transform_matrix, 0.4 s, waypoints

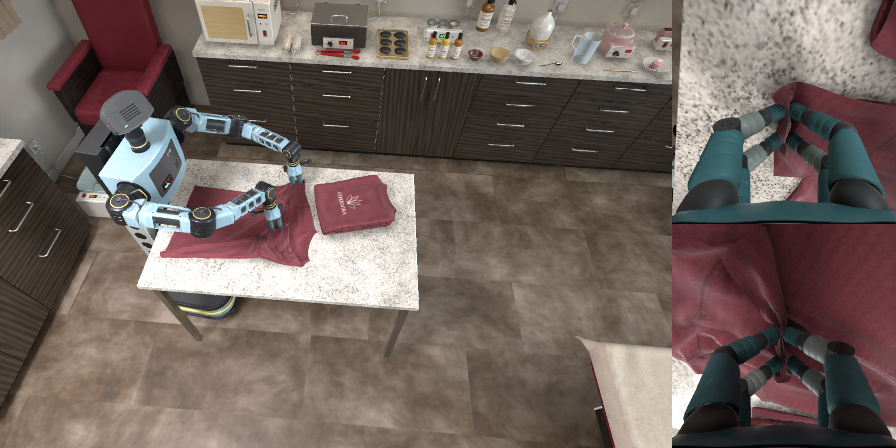R 523 18 39, 13 -11 -98, -44 88 -16, 1, tips 19 -11 129, 19 6 128, -19 9 129, -19 -8 129. L 536 305 22, 0 0 -100, 52 -86 0, 1, tips 19 11 129, 19 -6 127, -19 -7 128, -19 9 128. Base. Camera 959 -919 1540, -10 55 -83, 98 19 1
right matrix: -0.889 -0.437 0.134 0.523 -0.452 0.885 -0.114 0.018 -0.069 -0.162 -0.984 0.039; gripper: 0.001; thumb: 0.019 -0.011 0.129; index: 0.019 0.006 0.128; middle: -0.019 0.009 0.129; ring: -0.019 -0.008 0.129
left matrix: 0.856 0.517 -0.002 0.536 0.517 -0.856 0.000 0.305 -0.002 -0.001 -1.000 0.022; gripper: 0.001; thumb: 0.019 0.011 0.129; index: 0.019 -0.006 0.127; middle: -0.019 -0.007 0.128; ring: -0.019 0.009 0.128
base: 0.000 0.000 0.000

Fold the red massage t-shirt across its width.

right matrix: -0.880 -0.452 0.142 0.523 -0.468 0.877 -0.110 0.021 -0.075 -0.163 -0.984 0.031; gripper: 0.000; thumb: 0.019 0.005 0.121; index: 0.019 -0.017 0.114; middle: -0.019 -0.017 0.113; ring: -0.019 0.018 0.112
left matrix: 0.856 0.516 -0.002 0.536 0.516 -0.856 0.000 0.304 -0.002 -0.001 -1.000 0.022; gripper: 0.000; thumb: 0.018 -0.005 0.120; index: 0.019 0.017 0.113; middle: -0.019 0.017 0.113; ring: -0.019 -0.016 0.113
